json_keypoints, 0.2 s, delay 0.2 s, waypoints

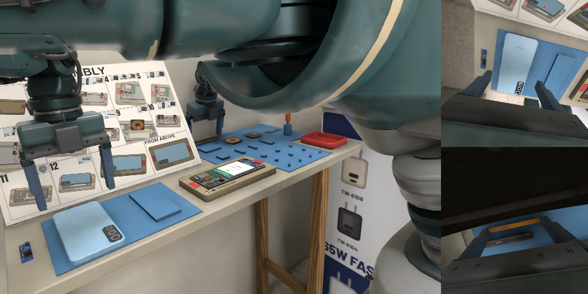R 637 -87 19, 27 -4 -96, 1 -100 4, 110. L 362 341 74, 0 0 -100, 1 -100 0, 92. Base. Camera -116 395 271, 77 -56 -31, -60 -80 -6
{"right": {"points": [604.8, -81.8, 134.2, 636.5, -21.7, 15.9, 638.3, -151.5, 21.8]}, "left": {"points": [361.5, 340.2, 194.0, 362.1, 284.9, 73.7, 361.3, 396.5, 74.2]}, "base": [0.0, 0.0, 0.000]}

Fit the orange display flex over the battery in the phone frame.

{"right": {"points": [604.8, -83.2, 134.2, 636.5, -23.0, 15.9, 638.3, -152.8, 21.7]}, "base": [-0.6, 0.2, 0.000]}
